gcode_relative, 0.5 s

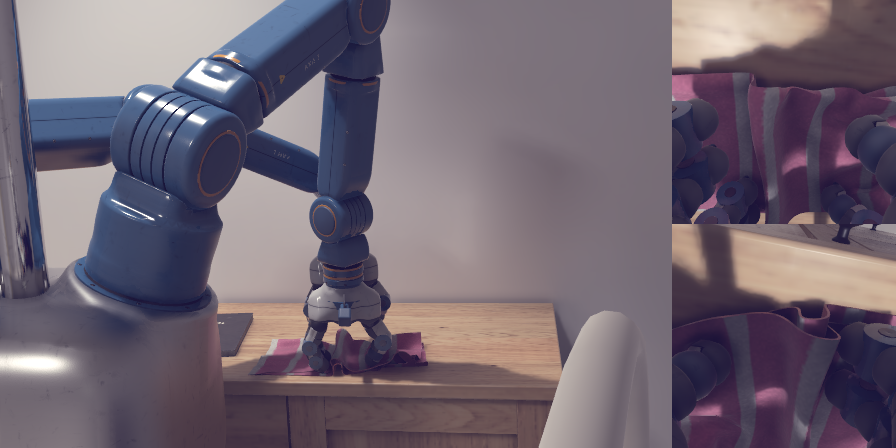R 385 -282 23, 7 3 -100, -13 99 2, 52, tips 0 -39 115, 15 36 117, -15 34 117. L 471 -270 56, 3 -2 -100, 13 -99 2, 64, tips 0 44 116, 15 -43 118, -15 -43 118. Camera -969 -538 496, 96 19 -19, 18 -98 -5

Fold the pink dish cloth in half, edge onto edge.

T1 G91 G1 X0.1 Y-0.9 Z11.5 A0.0 B0.0 C0.0 S57.9
T1 M100 (thumb) 0.0 -2.2 0.1
T1 M100 (index) -0.1 5.6 1.4
T1 M100 (middle) 0.0 6.2 -0.1
T2 G91 G1 X-1.1 Y2.2 Z2.4 A0.0 B0.0 C0.0 S64.5
